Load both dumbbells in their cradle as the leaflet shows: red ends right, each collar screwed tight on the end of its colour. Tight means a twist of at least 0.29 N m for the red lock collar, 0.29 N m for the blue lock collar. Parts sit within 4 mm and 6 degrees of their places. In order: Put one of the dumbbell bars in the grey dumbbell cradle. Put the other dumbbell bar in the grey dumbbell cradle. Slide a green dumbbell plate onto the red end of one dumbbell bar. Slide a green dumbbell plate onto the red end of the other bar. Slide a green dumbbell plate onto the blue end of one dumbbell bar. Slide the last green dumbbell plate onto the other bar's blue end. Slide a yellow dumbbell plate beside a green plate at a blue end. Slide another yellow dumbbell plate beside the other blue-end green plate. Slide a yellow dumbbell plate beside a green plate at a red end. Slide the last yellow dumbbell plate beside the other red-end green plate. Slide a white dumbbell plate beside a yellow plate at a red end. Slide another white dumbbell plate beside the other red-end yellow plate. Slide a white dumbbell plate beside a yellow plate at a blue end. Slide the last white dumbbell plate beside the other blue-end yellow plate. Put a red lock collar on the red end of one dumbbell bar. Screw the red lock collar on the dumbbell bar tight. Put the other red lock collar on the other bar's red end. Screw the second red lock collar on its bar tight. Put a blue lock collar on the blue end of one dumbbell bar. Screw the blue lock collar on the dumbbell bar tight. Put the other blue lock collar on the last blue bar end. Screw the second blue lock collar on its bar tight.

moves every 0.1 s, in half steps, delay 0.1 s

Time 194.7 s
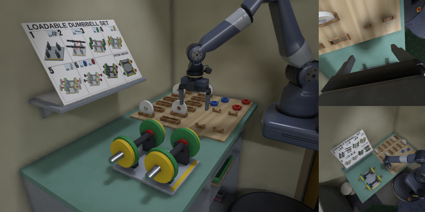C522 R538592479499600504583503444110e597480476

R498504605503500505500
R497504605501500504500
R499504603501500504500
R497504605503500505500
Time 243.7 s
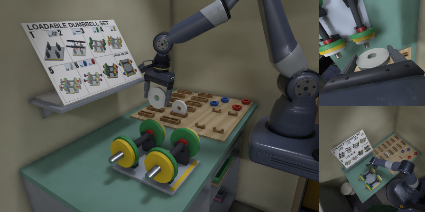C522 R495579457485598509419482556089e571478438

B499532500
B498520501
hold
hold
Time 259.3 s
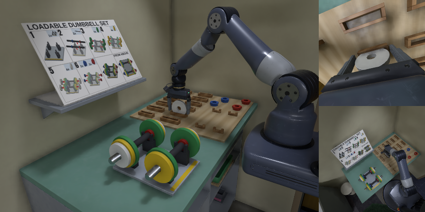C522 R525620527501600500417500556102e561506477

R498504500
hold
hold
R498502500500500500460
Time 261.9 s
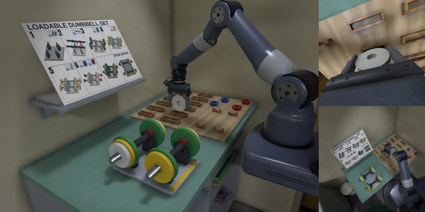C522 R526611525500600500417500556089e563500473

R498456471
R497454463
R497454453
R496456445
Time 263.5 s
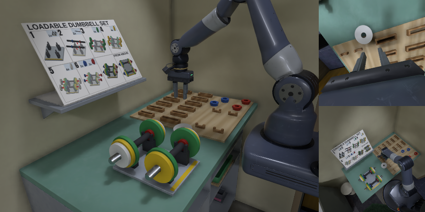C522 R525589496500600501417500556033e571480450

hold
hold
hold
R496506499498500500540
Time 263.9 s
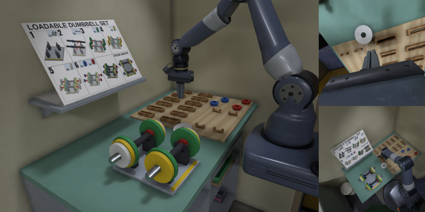C522 R525589496500600501417499556002e571480450

R496510497496500501540
R497516493491500505540
R497520491487500508540
R498526490482500511538
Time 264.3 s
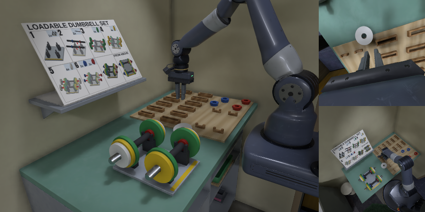C522 R525590496498600497417500556021e571481451

R498530488478500515540
R498532488477500517500
R500532488475500517534
R500532486475500517500
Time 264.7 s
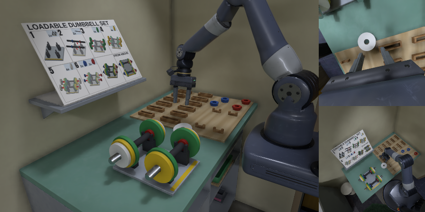C522 R525596493488598482417500556057e571483457

R498532486475500517527
R498532486473500516500
R498532488475500517517
R498532488478502515500
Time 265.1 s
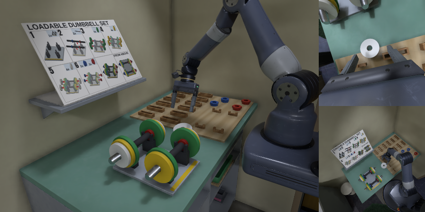C522 R526602490476590464417500556093e571489465

R500532486480500511503
R500532488484500510500
R498532488486500510500
R498532490489500506500
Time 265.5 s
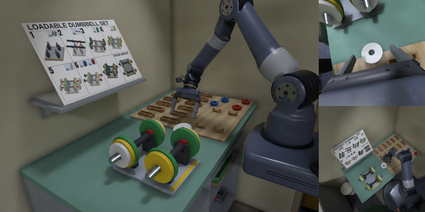C522 R526609488468581451417501556104e570495473

R497530491493500505500
R497526491495500503500
R499522494495500503500
R499516496
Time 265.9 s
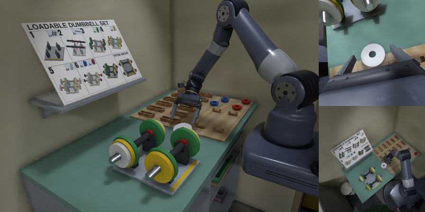C522 R526615485464576446417500556104e569500478

R496512497498500502500
hold
hold
R498502500
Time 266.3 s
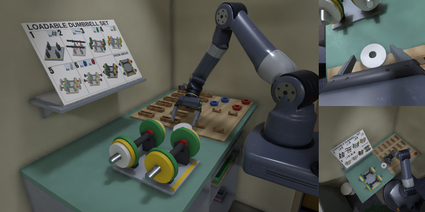C522 R526617485463575445417500556104e568502479

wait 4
R498504500
hold
hold
hold
R498506500
R496508497
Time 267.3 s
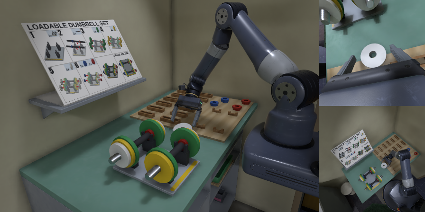C522 R526617485463575445417500556104e569502479

R495514495
R495518493
R493522491500502498500
R493524491
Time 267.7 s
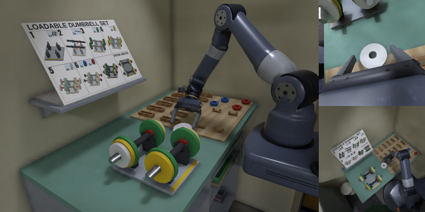C522 R526619484463575445417500556104e568503480

R495524493
R494520497
R496518497
R498516500
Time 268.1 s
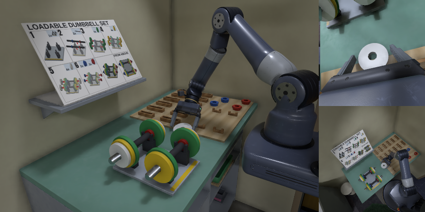C522 R525623483463575445418501557104e566506481

R498512500
R498510500
hold
hold
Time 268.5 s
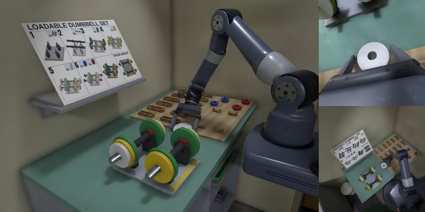C522 R525625482463575445418501557104e565508482

hold
R496504499
hold
R496506499
R496506499500500500460
R496504497500500500460
R498502500500500500460
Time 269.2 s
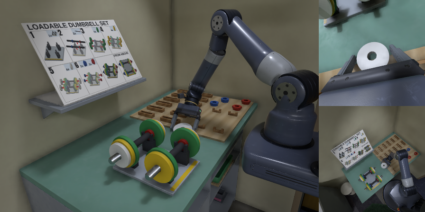C522 R525626482463575445418500557102e565508482

R498502500500500500460
R498504500500500500490
R498504500500500500490
R498504500500500500490
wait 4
R498502500
hold
R498498502
R498496502
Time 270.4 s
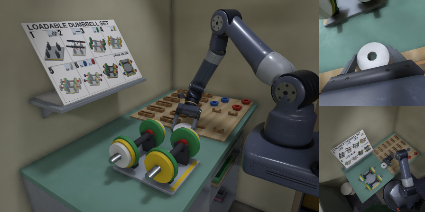C522 R525626482463575445418500557088e565508482

R496492499
R496490499
R498488500502500498500
R500484502
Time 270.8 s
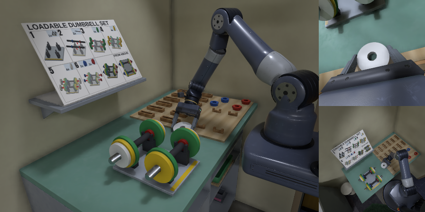C522 R525624482463575445418500557088e565507481

R498484500503500496500
R498486500505500497500
R498488500509500495500
R498488498511500494500
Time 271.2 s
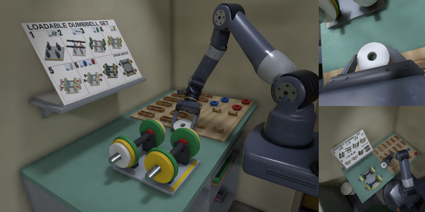C522 R525621482464578448418500557088e566503478

R498488498514500490500
R498488498516500488500
R500488498516500488500
R501488496518500489500
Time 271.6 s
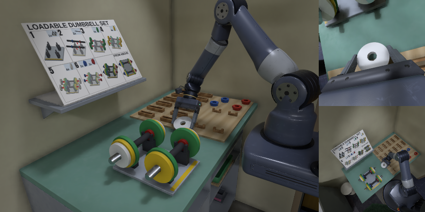C522 R525618481471585457418500557088e566497473

R500488498518500489500
R498488498518500489500
R498488498518500487500
R498488498518500487500
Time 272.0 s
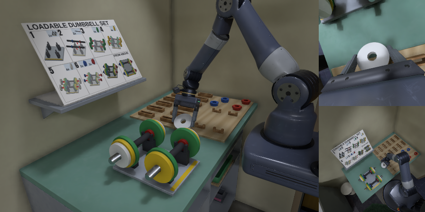C522 R526616481478593469418500557088e566492466

R498486498518500489500
R500486498518500489500
R501488496518500487500
R499490496516500486500
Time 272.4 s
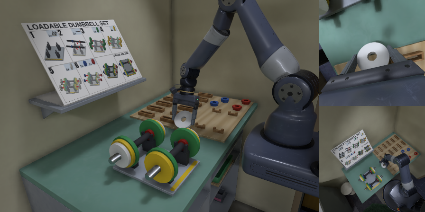C522 R526613480487598482418499557088e565487458

R499490496518500489500
R499490496518500489500
R499490494518500487500
R497490493518500487500
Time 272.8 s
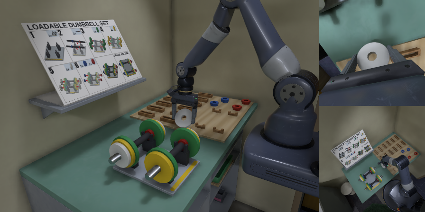C522 R527611479496600495418499557088e564485452

R499488494518500489500
R501488492518500489500
R499490492518500487500
R497490493516500486500
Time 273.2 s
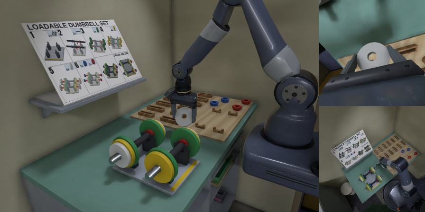C522 R528608478505599509418499557088e563483446

R497488493516500488500
R499488494518500489500
R499488492518500487500
R499488492518500487500
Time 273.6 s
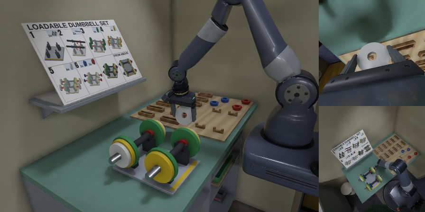C522 R528606477514596522418499557088e561482441

R499488494518498489500
R499488494518500489500
R499490494518500487500
R499490494518500487500
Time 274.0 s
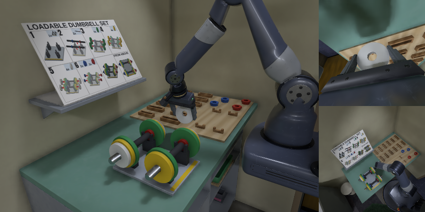C522 R528603475523591535418499557088e559483437

R499490492516500490500
R499490494511500492500
R499492496509500491500
R496494497509500493500
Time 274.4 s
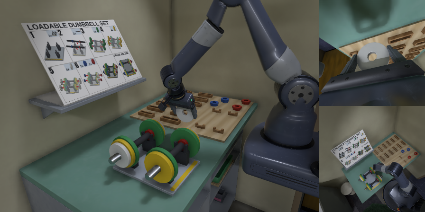C522 R529601474529585544418499557088e556484434

R497496495507500495500
R496498497505500497500
hold
R496500499
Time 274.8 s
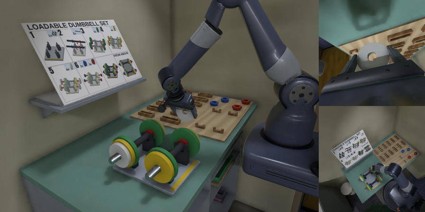C522 R529600474532582547418499557088e554484432

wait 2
R496498497
R495494495
R493490491
R492488489
R492484487
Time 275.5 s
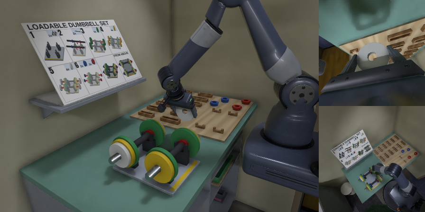C522 R528599473532582547418499557088e555484431

R490480482
R489476478
R489472476
R488470474
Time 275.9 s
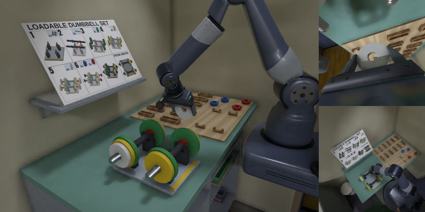C522 R527594469532582547418499557088e557482429

R488470472
R486470472
R484472469
R483476463
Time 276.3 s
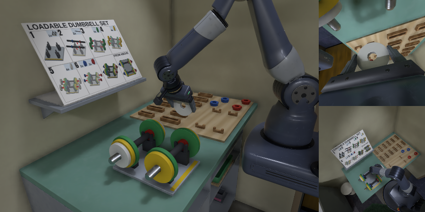C522 R525588463532582547418499557088e560479425

R482478459
R480482455
R479486452
R477490448
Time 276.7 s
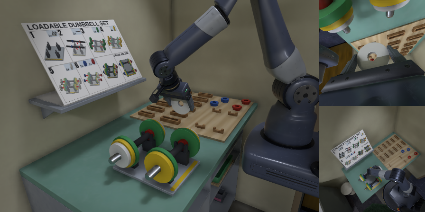C522 R522583455532582547418499557088e562478421

R476492444
R476494442
R474494442
R474496444
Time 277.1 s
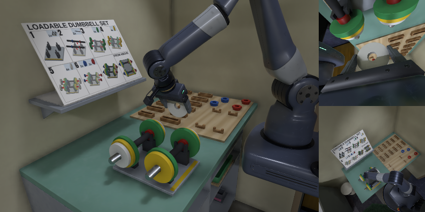C522 R518581443532582548418499557088e560479416

R474496444
R474496442
R472498441
R472500443
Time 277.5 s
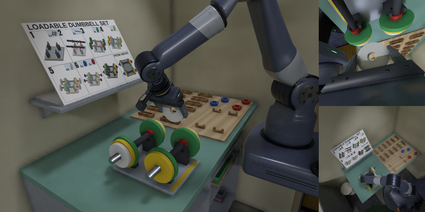C522 R514580432532582547418499557088e557481411

R470500441
R470500443
R470502443
R470502443
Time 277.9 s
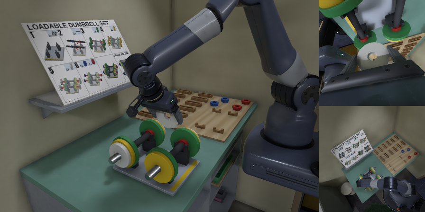C522 R508579418532582548418499557088e553485405

R472500441502500500500
R472500441
R470500443
R470504443
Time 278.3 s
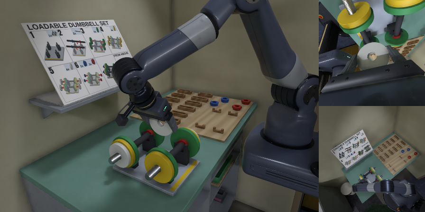C522 R502579405532582548418498557088e549489399

R470506445
R471510447
R473514449
R475518454
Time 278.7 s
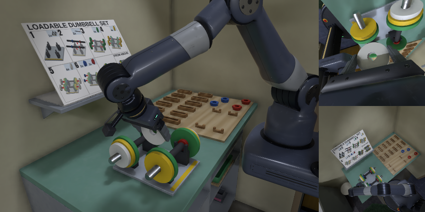C522 R497580394532582548418498557088e545496393

R474522458
R474528458
R476532460
R477534464
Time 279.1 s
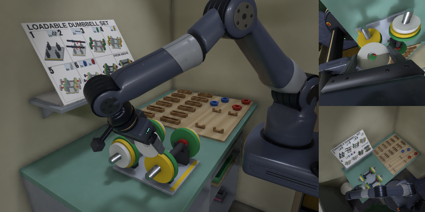C522 R492585384532582548418498557088e540504387

R478536468
R482538473
R483540477
R485538482
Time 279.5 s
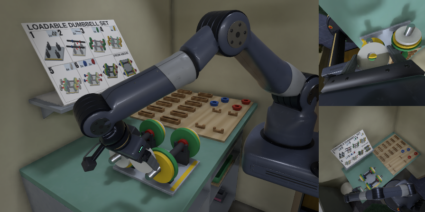C522 R488593377532582548418499557088e536512383

R488538486
R491538491
R493538495
R496536497
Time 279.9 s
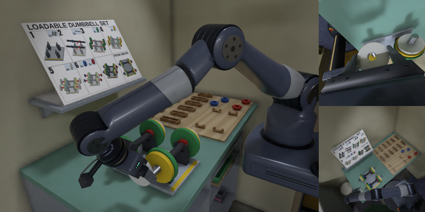C522 R486601375532582548418498557088e533519380

R498532500
R500528502
R499524504
R499518506
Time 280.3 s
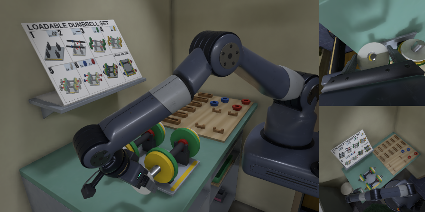C522 R487608375531582548418498557088e532522380

R501512508
R501508508
R503504509
R501502506
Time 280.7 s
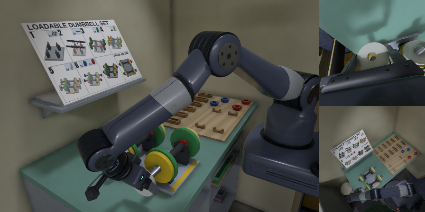C522 R488611377531582548418498557088e532522380

R501500504
hold
R498500502
hold
